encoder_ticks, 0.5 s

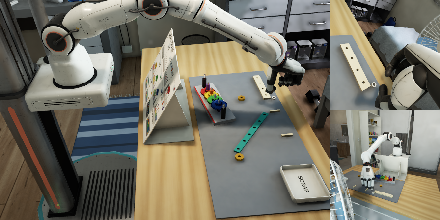R joints 9 65 55 32 48 -86, 860 4 64, -1 5 -100, 81 59 2, 13, tips 24 42 154, 25 91 156, 9 61 105, -14 57 93, -30 55 85. Torso joints 586. Base. Camera 427 -1044 842, -2 78 -63, 100 -3 -7
2145,2793,2670,2414,2592,1074,13,24,42,154,25,91,156,9,61,105,-14,57,93,-30,55,85,586,0,0,2048

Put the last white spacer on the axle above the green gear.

2146,2831,2635,2432,2615,1036,13,24,43,154,25,92,156,9,62,106,-14,57,94,-30,55,85,586,0,0,2048
